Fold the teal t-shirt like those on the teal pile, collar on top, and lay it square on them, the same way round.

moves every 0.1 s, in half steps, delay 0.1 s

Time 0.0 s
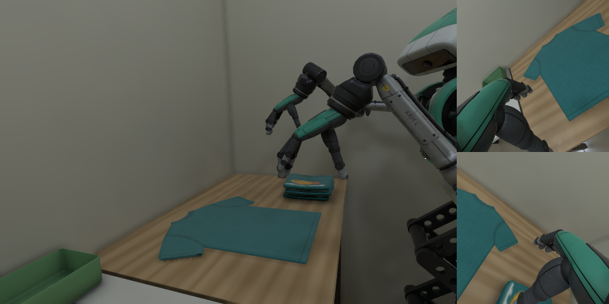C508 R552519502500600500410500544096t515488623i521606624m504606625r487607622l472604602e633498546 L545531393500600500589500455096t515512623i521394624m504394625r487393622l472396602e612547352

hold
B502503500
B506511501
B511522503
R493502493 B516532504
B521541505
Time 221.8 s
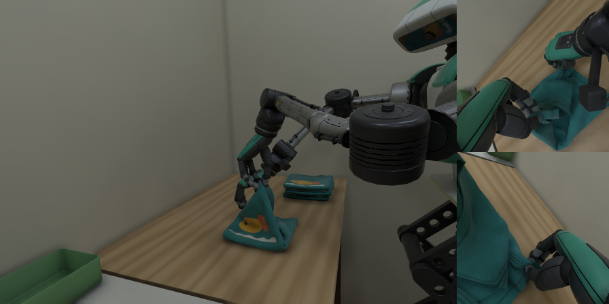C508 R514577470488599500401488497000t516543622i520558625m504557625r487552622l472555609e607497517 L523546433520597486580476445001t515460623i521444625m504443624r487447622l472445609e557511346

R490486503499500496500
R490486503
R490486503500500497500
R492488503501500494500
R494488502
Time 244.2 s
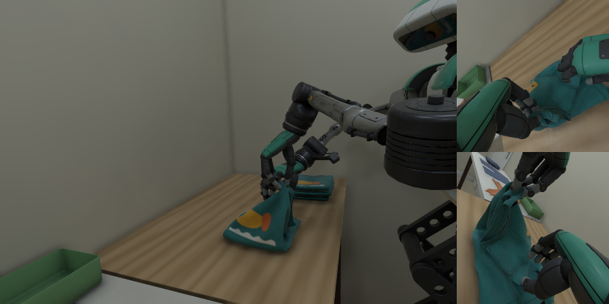C508 R536566451466592481419461456032t515523624i521571625m504571625r487571622l472573609e627513534 L535544422516599494591483463001t515460623i521444625m504443624r487447622l472445609e563509333

R506500488498500504500 L500498493
R503500493e500504500 L499498496
Re496496501
hold
hold
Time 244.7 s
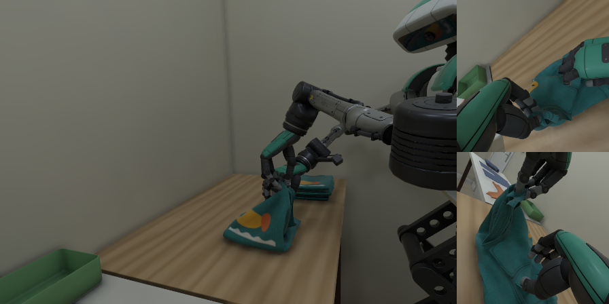C508 R537567450464591480420459456032t515523624i521571625m504571625r487571622l472573609e627514533 L535544421516599494591483463001t515460623i521444625m504443624r487447622l472445609e564509332

L502498499
R503498498
R507498493500500503500
R508498487500502503500
R511500482500502503500
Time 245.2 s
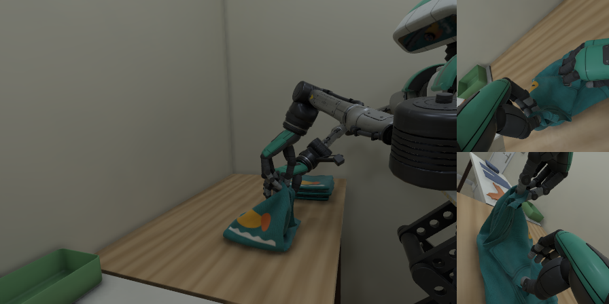C508 R538566448463591480420458457032t515523624i521571625m504571625r487571622l472573609e628516533 L535544421516599494591483463001t515460623i521444625m504443624r487447622l472445609e564509332

R514500478500502503500
R515500477498504504500
R514498475498504504500
R513502473498504504500
R511504475498504504500
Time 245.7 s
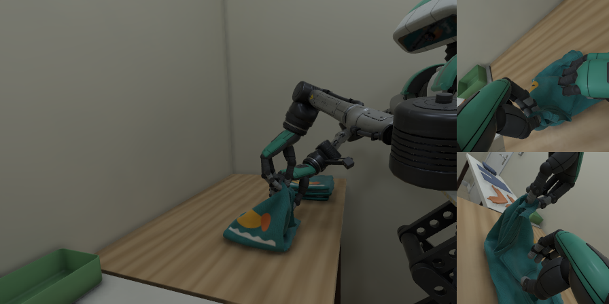C508 R541566442460589480420455460032t515523624i521571625m504571625r487571622l472573609e628523531 L535544421516599494591483463001t515460623i521444625m504443624r487447622l472445609e564509332

R510506476498504504500
R506508478496504505500
R503512480496504505500
R501514484499504506500
R498518487499502506500
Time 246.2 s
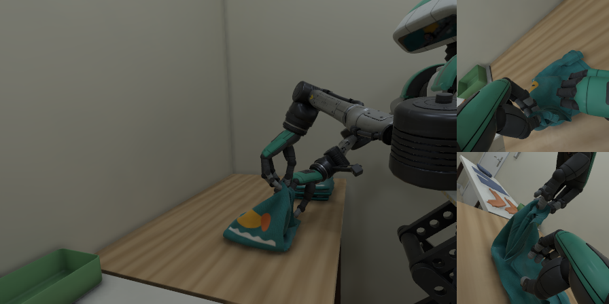C508 R542569436455587480421451464032t515523624i521571625m504571625r487571622l472573609e629530527 L535544421516599494591483463001t515460623i521444625m504443624r487447622l472445609e564509332

R496520488498502504500
R493520490498502504500
R493516493498502504500
R494514495498504504500
R494512495e499508491
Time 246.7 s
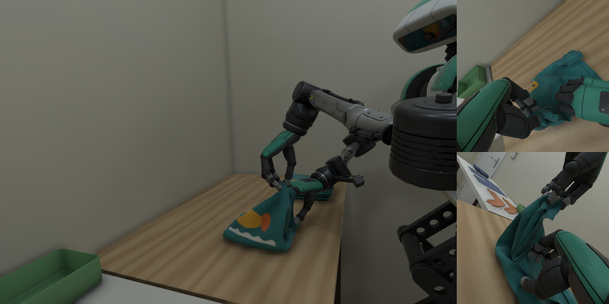C508 R540574434451585480422447467032t515523624i521571625m504571625r487571622l472573609e630536523 L535544421516599494591483463001t515460623i521444625m504443624r487447622l472445609e564509332

R495506496
R493500497t500501500r500497500l500497500
R492500496t500506499i500497500m500499500r500495500l500495500
R492500496t500503500m500497500l500497500
R493500497t500504500i500495500m500496500l500498500
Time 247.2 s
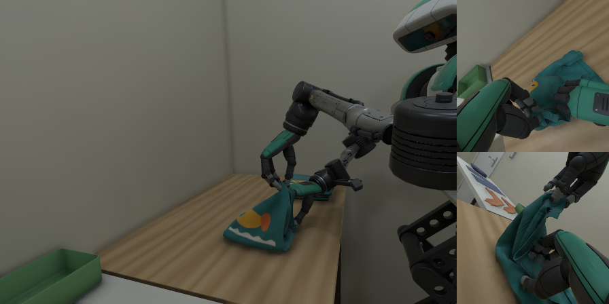C508 R538575433451585480422447467027t515526624i521569625m504570625r487567622l472569609e628536521 L535544421516599494591483463001t515460623i521444625m504443624r487447622l472445609e564509332

R493498497t500501500i500499500m501500500r500497500l500497500
Rt500509498i500495499m500498499r500497500l500496500
Rt501516496i500492498m500496499r500497500l500496500
Rt501518495i500490498m500495499
Ri500492498m500495499r500498500l500498500
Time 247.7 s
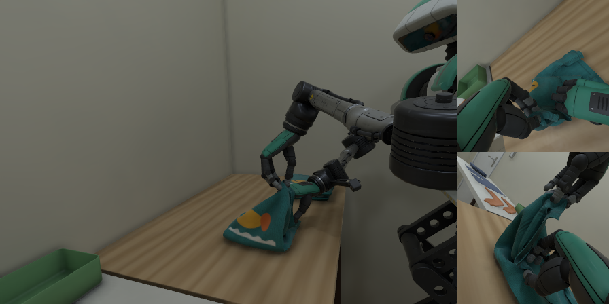C508 R537575432451585480422447467006t516540621i521560624m504565624r487563622l472565609e627536521 L535544421516599494591483463001t515460623i521444625m504443624r487447622l472445609e564509332

Rt501508497i499495498m500496499r500497500l500497500
Ri499496499m500496500r500496500l500497500
Ri499495499l500497500
Rt501505499m500498500
Rt501506498i500493498m500498499r500498499l500498500
Rt501507498l500498500
Ri500492498m500498500r500498500l500498500
hold
Rt502507497m500498500r500498500l500499500
Rt502508497i500491497m500498500l500498500
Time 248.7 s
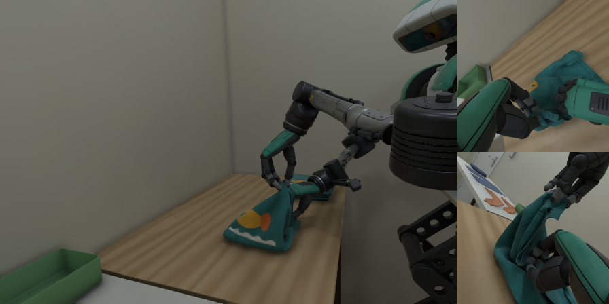C508 R537575432451585480422447467000t515544620i521558625m504557623r487556622l472558609e627536521 L535544421516599494591483463001t515460623i521444625m504443624r487447622l472445609e564509332

Rt502509497r500498500
R500498500m500498500
R500494503t502509497l501499500
R499490506t502509497i499490497r500499500l501499500
R499490508m500498499r500499500
R497488510t502509496i499489496l500499500
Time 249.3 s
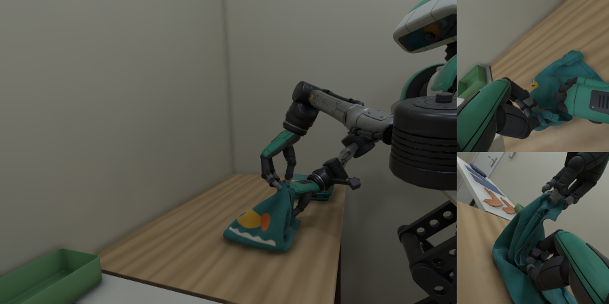C508 R537573433451585480422447467000t515545621i522558625m504556624r487554622l473556609e627535522 L535544421516599494591483463001t515460623i521444625m504443624r487447622l472445609e564509332

R495486514t502510496m500497499r500498500l500498500
R495490511
hold
Rt503510496i498489496
hold
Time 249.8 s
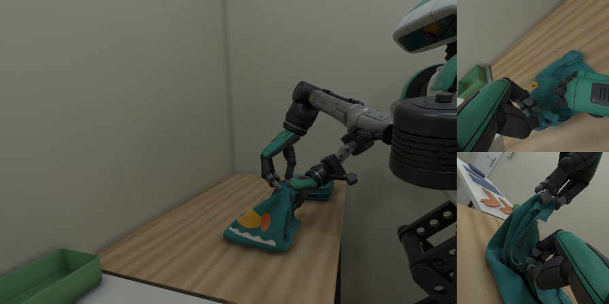C508 R536571435451585480422447467000t513547621i522557625m504554623r487552622l473554609e627534523 L535544421516599494591483463001t515460623i521444625m504443624r487447622l472445609e564509332

hold
hold
hold
hold
hold
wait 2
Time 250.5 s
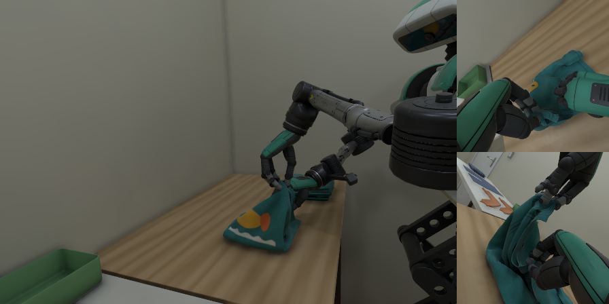C508 R536571435451585480422447467000t512547620i521557625m504554623r487552622l473554609e627534523 L535544421516599494591483463001t515460623i521444625m504443624r487447622l472445609e564509332

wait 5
R499496506500498500500
R499494508500496500500
R497492510500496500500 L500498500500502500500
R495492511502494499500
R492490513502494499500
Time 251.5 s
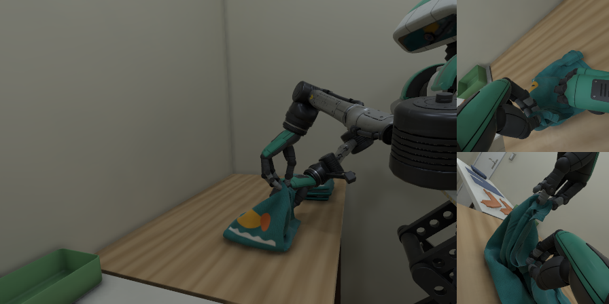C508 R536570437452585479423447465000t512547620i521557625m504554623r487552622l473554609e627531525 L535544421516599493591483462001t515460623i521444625m504443624r487447622l472445609e564509331

R492490513500494500500 L503500500
R493490515499492498500
R493488517500492497500
R493488517502492499500 L501498502
R492488516502492499500 L502500503498502501500
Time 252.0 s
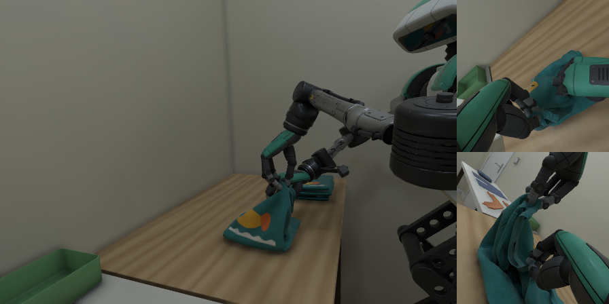C508 R534567441454586476425448459000t512547620i521557625m504554623r487552622l473554609e626524529 L535544421516599494591483462001t515460623i521444625m504443624r487447622l472445609e564509332

R492488516500492497500 L504500505
R491488519500492497500 L505500504
R490488520502492499500 L504502505
R490488517502490499500 L505502506500502500500
R490488517500488497500 L507504510
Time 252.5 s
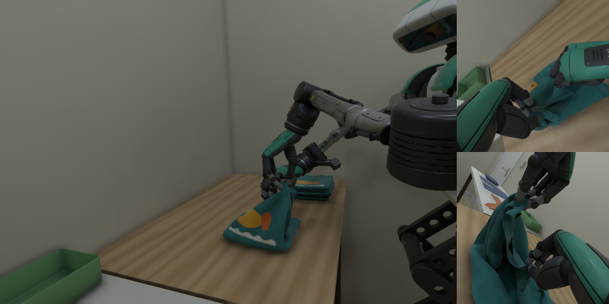C508 R532564445458587473427450453000t512547620i521557625m504554623r487552622l473554609e625515531 L536544422515599493591483461001t515460623i521444625m504443624r487447622l472445609e563509333

R490488520500488497500 L508504511
R490490520502486499500 L507504513
R488490521502486499500 L508506514501500502500
R489490518502488499500 L508506514501502502500e495498506
R490492517500488497500 L508506514501502502500
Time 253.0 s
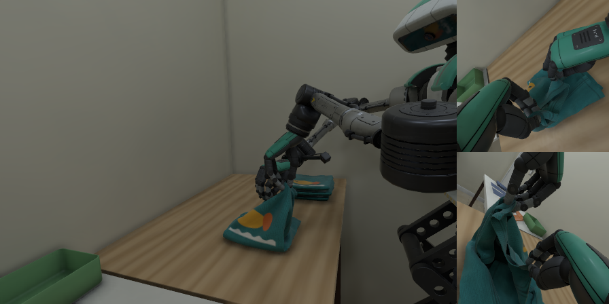C508 R529562451462587469433451444000t512547620i521557625m504554623r487552622l473554609e621501532 L538546425515599493590484460001t515460623i521444625m504443624r487447622l472445609e562510335

R490492517502488496500 L509506516
R489492518503490498500 L509508516
R489492515502490499500 L509506516501500502500
R492494513502490499500 L508506514
R492494513502492499500 L508506514501502502500
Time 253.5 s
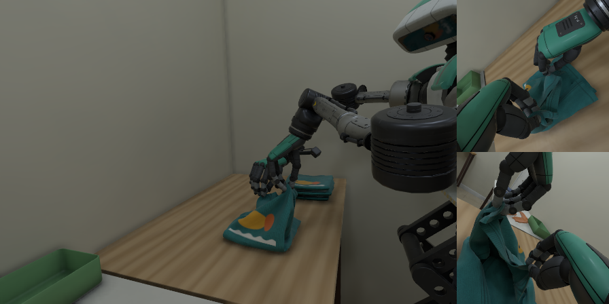C508 R526560455467588467438453437000t512547620i521557625m504554623r487552622l473554609e617489528 L540548430513599494590485459001t515460623i521444625m504443624r487447622l472445609e560512338

R492494513502492499500 L508506511
R494494512502492499500 L507504510
R494494509502494499500 L504504509
hold
hold
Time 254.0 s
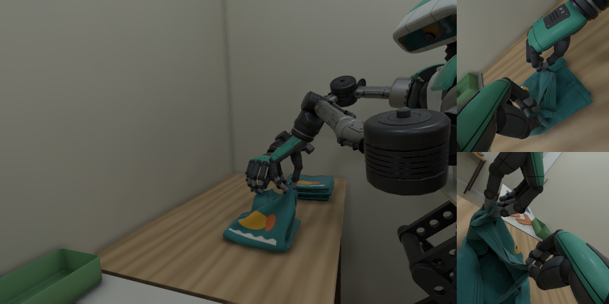C508 R524559458470589466442455432000t512547620i521557625m504554623r487552622l473554609e615485525 L541549433513599494590486459001t515460623i521444625m504443624r487447622l472445609e560513341

hold
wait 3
R500502497
hold
R500500500
hold
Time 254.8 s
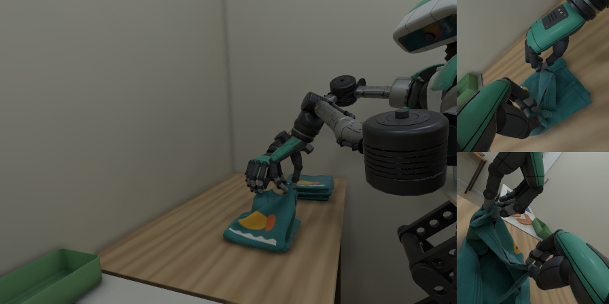C508 R524559458470589466442455432000t512547620i521557625m504554623r487552622l473554609e615485525 L541549433513599494590486459001t515460623i521444625m504443624r487447622l472445609e560513341

L501500502
R498500504500498500500 L502502503
R497500507500496500500 L502504506
R496502508500496500500 L501506509
R494504509500496500500 L503506510
R494506509500496500500 L501506512
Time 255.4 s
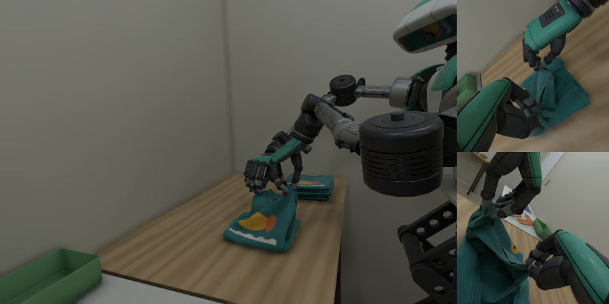C508 R523560459471589465444455430000t512547620i521557625m504554623r487552622l473554609e614485524 L542551434513599494590486459001t515460623i521444625m504443624r487447622l472445609e559514342

R494506512500496500500 L502508513
R494506512500494500500 L502510513
R494504512502494499500 L502510513
R492504513502494499500 L503510515501500502500
R492506513500494500500 L503510515
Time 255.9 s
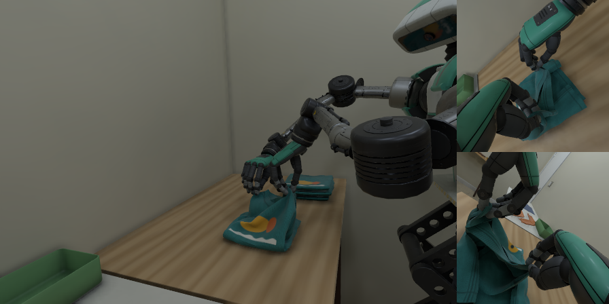C508 R521561463474590464448456427000t512547620i521557625m504554623r487552622l473554609e612485522 L542553438513599494590486459001t515460623i521444625m504443624r487447622l472445609e558516346

R492508513500494500500e496516498 L503510515
R492508516500494500500e497518500 L503512518
R492508516500494500500e495516496 L503514518
R491506514502494499500e494516495 L503514518
R492508513502494499500 L503514518
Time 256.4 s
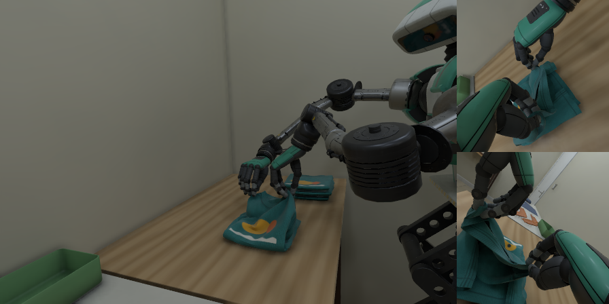C508 R519563466476590463452456424000t512547620i521557625m504554623r487552622l473554609e610490521 L543557443512599494590486459001t515460623i521444625m504443624r487447622l472445609e557518350

R493510515502494499500 L503516518
R493510515502494499500 L504516519
R493512515502494499500e494522492 L501516519500502500500
R493512515502494499500e495526494 L501516519
R493510515502494499500e493522490 L503516518499500498500
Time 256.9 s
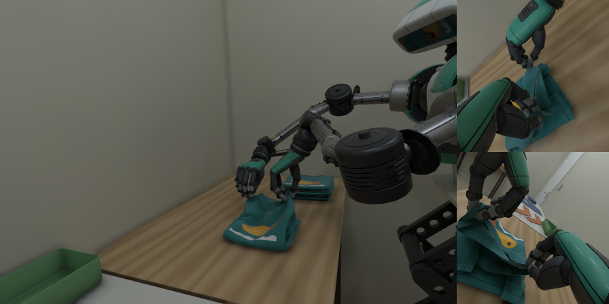C508 R517566471479591463456458421000t512547620i521557625m504554623r487552622l473554609e608495519 L544561448513599494590486458001t515460623i521444625m504443624r487447622l472445609e556520355

R494512512503494500500e492522489 L505520516499500498500
R494510512501494502500e493522490 L502520516
R497512510500494500500e493522490 L501520514
R497514507502494499500e492522489 L503520515
R496510508502494499500 L502520513500502500500
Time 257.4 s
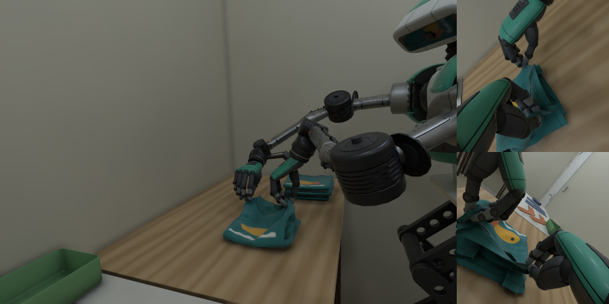C508 R516570473482591463461459418000t512547620i521557625m504554623r487552622l473554609e606501516 L544567452513599493589485458001t515460623i521444625m504443624r487447622l472445609e556523359

R496510508502496499500 L504520512
R498512504502496499500 L504520509499500498500
R501512504503496500500 L501520509
R499510506503496500500 L501518509
R498510504502496499500e497520490 L501518509
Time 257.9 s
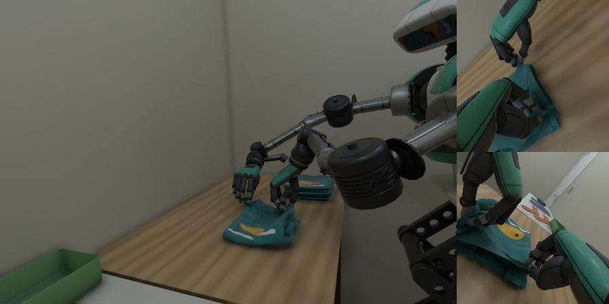C508 R516573475484592464464460416000t512547620i521557625m504554623r487552622l473554609e604504512 L545572455514599492589484457001t515460623i521444625m504443624r487447622l472445609e557525362

R500510503502496499500e499522491 L503518508
R500510503e499516491 L505516506
R498506501502498499500e496514488 L502514506
R500508503 L501514504499500498500
R500508503502498499500 L501512504
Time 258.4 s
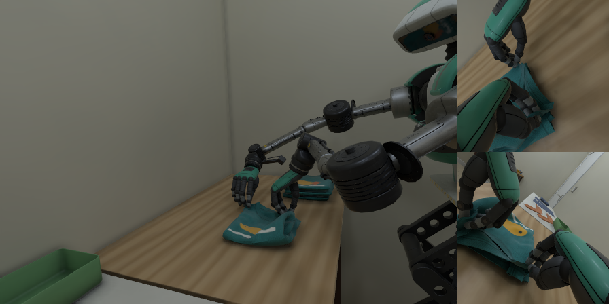C508 R516576476486592465466462414000t512547620i521557625m504554623r487552622l473554609e604509509 L545577457515599492589483458001t515460623i521444625m504443624r487447622l472445609e557527364

R498504501 L501510504
R500504500
hold
hold
hold
hold
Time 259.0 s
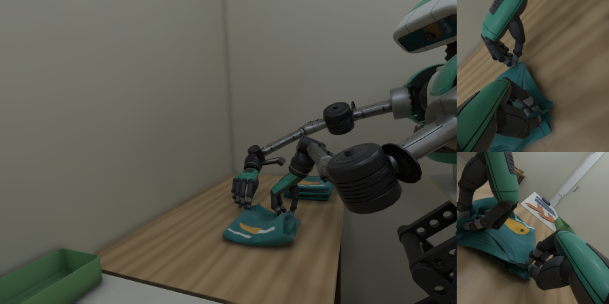C508 R515577476486593465466462414000t512547620i521557625m504554623r487552622l473554609e603510508 L545578457515599492589483458001t515460623i521444625m504443624r487447622l472445609e558528365

R500498500
hold
R500498503
R500500503500498500500
R500500500
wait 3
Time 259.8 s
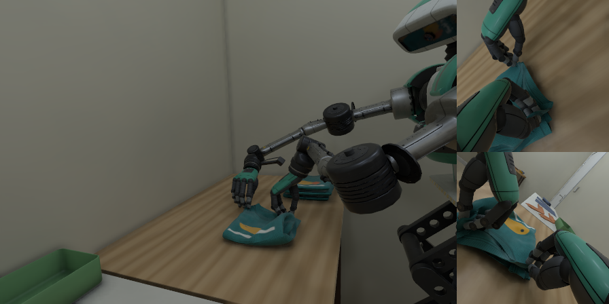C508 R515577476486593465467462414000t512547620i521557625m504554623r487552622l473554609e603511507 L545578457515599492589483458001t515460623i521444625m504443624r487447622l472445609e558528365

R500492497 L502494499
R499486496500502500500 L499486496
R498480494 L498480494502498499500
R499478491501502502500 L498478494e495486494
R497476490 L497476492501498502500
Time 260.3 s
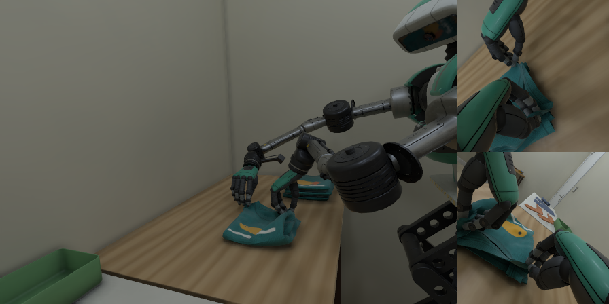C508 R515573475486593465466462414000t512547620i521557625m504554623r487552622l473554609e603507510 L545575456516599493589483458001t515460623i521444625m504443624r487447622l472445609e557526363

R497476490500502500500 L496474491
R495474489 L497472490500498500500
R495472486500502500500 L497470490
R494470485500504500500 L495470489500498500500
R494470485 L493470487500498500500
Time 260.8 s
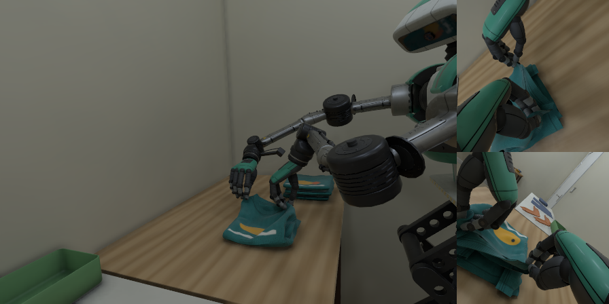C508 R513566472485593466464463415000t512547620i521557625m504554623r487552622l473554609e604501512 L544567454515599494590484460001t515460623i521444625m504443624r487447622l472445609e556523361

R494470485500502500500 L494470485500498500500
R493470480502502499500 L493470483500496500500
R493472480502504499500 L493470483
R493474480 L491472481501498502500
R493474480502502499500 L490474480500496503500
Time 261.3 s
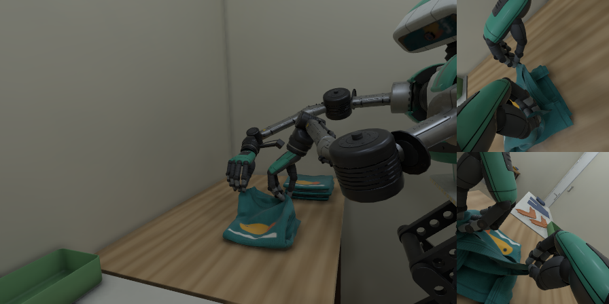C508 R511558467485593467461464415000t512547620i521557625m504554623r487552622l473554609e603496511 L542560449514599495591485462001t515460623i521444625m504443624r487447622l472445609e556520357

R492476479502504499500 L491474481
R493478480 L491476481500498500500
R494478482501502502500 L491480481500498500500
R493480483503502500500 L495482484500498500500
R494484485502502499500 L494482485500498500500
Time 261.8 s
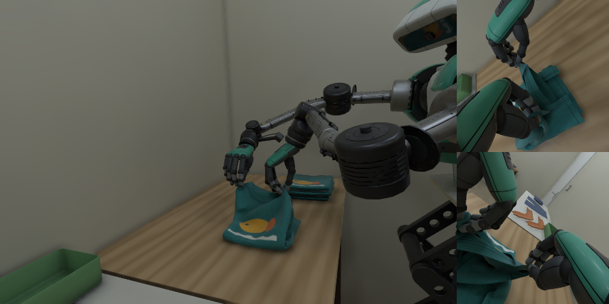C508 R509553462484594469459465416000t512547620i521557625m504554623r487552622l473554609e602491510 L539554444514599495592485464001t515460623i521444625m504443624r487447622l472445609e556518353

R495486486 L493484487500498500500e499486488
R496488488500502500500 L495488489
R498492494 L498492494
hold
R500498500
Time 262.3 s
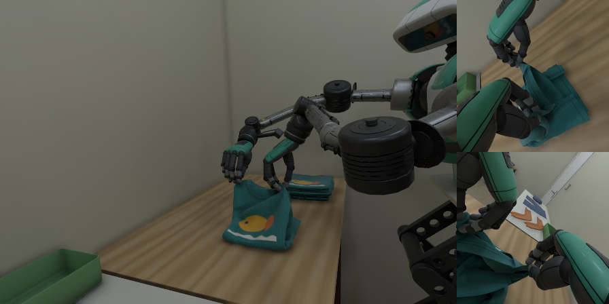C508 R508550459484594470458466416000t512547620i521557625m504554623r487552622l473554609e602490508 L538551442514599495593485465001t515460623i521444625m504443624r487447622l472445609e556516351

L500500500
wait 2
R501500502 L501500502
R504500505 L504500505 B501502501
R506498508 L506500508 B501503502
R507498510 L506498508 B501504502
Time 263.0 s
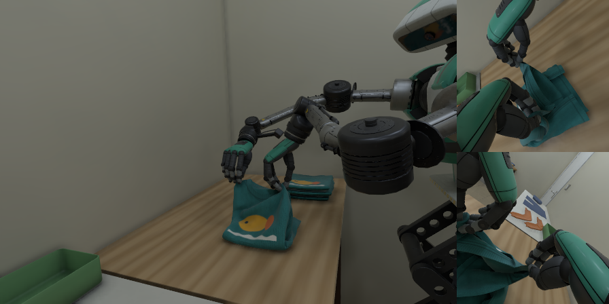C508 R508550460484594470458466416000t512547620i521557625m504554623r487552622l473554609e602490509 L538551442514599495593485465001t515460623i521444625m504443624r487447622l472445609e555516351

R511500512 L510498510 B502505503
R513500515500502500500 L512498513501502502500 B503506503
R513500518 L512500516 B503506504
R515500524500502500500 L514500519500502500500 B503508505
R518498524500502500500 L516500523 B504509505
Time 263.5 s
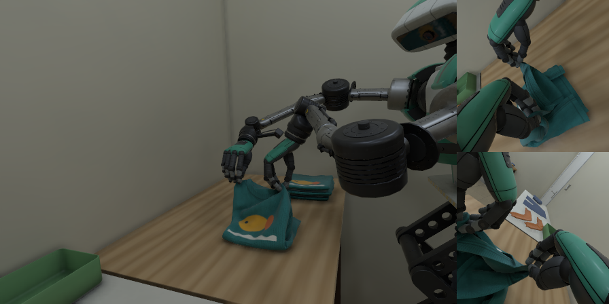C508 R508550460484594469458466416000t512547620i521557625m504554623r487552622l473554609e601488511 L539551442513599495593486465001t515460623i521444625m504443624r487447622l472445609e553517351

R519498523 L518500521500502500500 B504510505
R520500528502502499500 L518500524 B505510506
R522500531 L520498528500504500500 B505511507
R524500532499504498500 L522498531 B505512507
R525500534 L522500531500502500500 B505513507
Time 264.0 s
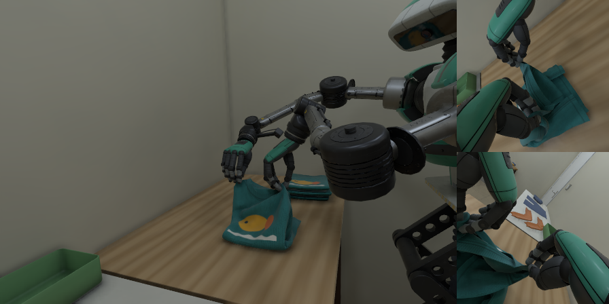C508 R508550460484594470458466416000t512547620i521557625m504554623r487552622l473554609e600486513 L538551442513599495593486465001t515460623i521444625m504443624r487447622l472445609e549518352

R527498534500502500500 L525498531500504500500 B506514508
R527498537500502500500 L526498533e495498534 B506514508
R527500537500504500500 L525500534500504500500e494496536 B506514508
R528500539500504500500 L526500536 B506515509
R529500540 L529500536500504500500 B506515509
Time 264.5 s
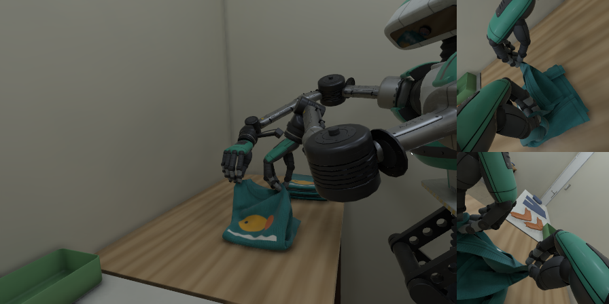C508 R509550460484594470458466416000t512547620i521557625m504554623r487552622l473554609e599484514 L538551442513599495593486465001t515460623i521444625m504443624r487447622l472445609e543518353

R529498540500502500500 L529498536 B507515509
R531498539500504500500 L529498536500504500500 B507516509
R529500540500504497500 L527500537 B507516509
R531500539500504497500 L527500537502504499500 B506516509
R532498541 L530498538 B506516509
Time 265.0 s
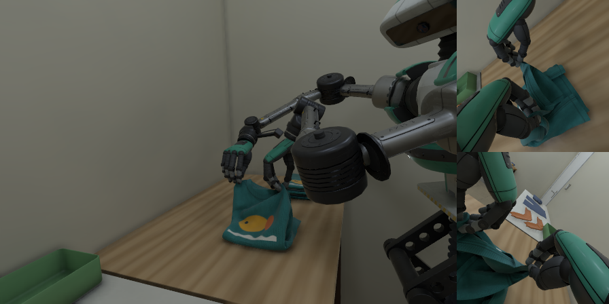C508 R508550459485594470458466416000t512547620i521557625m504554623r487552622l473554609e599482513 L538551442514599495593485465001t515460623i521444625m504443624r487447622l472445609e539519354

R532500541500502500500 L530498538501504502500 B507515509
R528498539500504500500 L529500536 B507515509
R527500540 L526500536500504500500 B506515509
R528500539500502500500 L525500534e504492536 B506515508
R529498536500502500500 L526498533500504500500 B506514508
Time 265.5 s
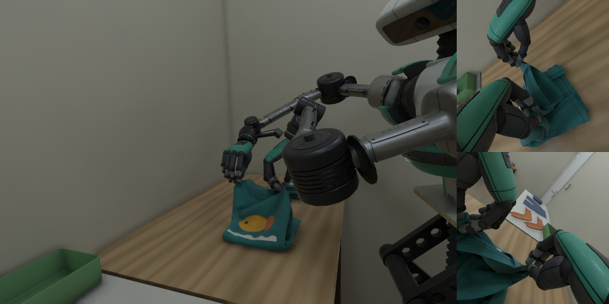C508 R508550459484594470458466416000t512547620i521557625m504554623r487552622l473554609e599482512 L538551442513599495593486466001t515460623i521444625m504443624r487447622l472445609e536519354

R526498536500504500500 L526498533 B506514508
R525500534 L524500532500502500500 B505513508
R524500532500502500500 L521500529500502500500 B505512507
R524500530500502500500 L522498526500504500500 B505511507
R521500529 L522498526 B505511506
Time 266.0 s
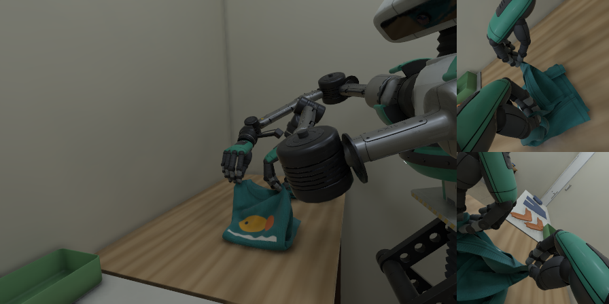C508 R508550459484594470459466416000t512547620i521557625m504554623r487552622l473554609e599483509 L538551442513599495593486465001t515460623i521444625m504443624r487447622l472445609e534518354

R519500526500502497500 L518500524 B504510506
R519498523 L515500521503502500500 B504509506
R515498521500502500500 L517498520 B504509505
R514500519 L513498518500502500500 B503508504
R512500516500502500500 L511500515 B503506503
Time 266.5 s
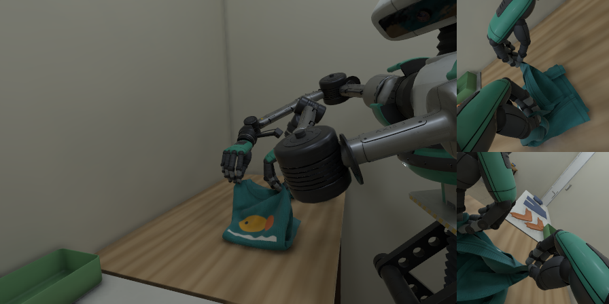C508 R508550459485594470459466416000t512547620i521557625m504554623r487552622l473554609e599484507 L538551442513599495593486466001t515460623i521444625m504443624r487447622l472445609e533518354

R511498515 L509500513 B502505503
R509500513 L508500511 B502504503
R507500507 L505498506500502500500 B501503502
R502498503 L505498504 B501502501
hold
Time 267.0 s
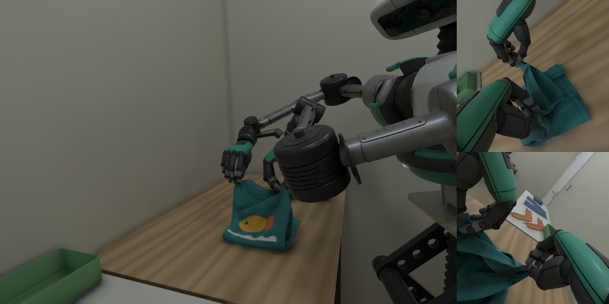C508 R508550459485594469459466416000t512547620i521557625m504554623r487552622l473554609e600484506 L538551441513599495593486465001t515460623i521444625m504443624r487447622l472445609e533518354

R501498502
R501500502500502500500
hold
hold
R498494494502500499500 L498494494
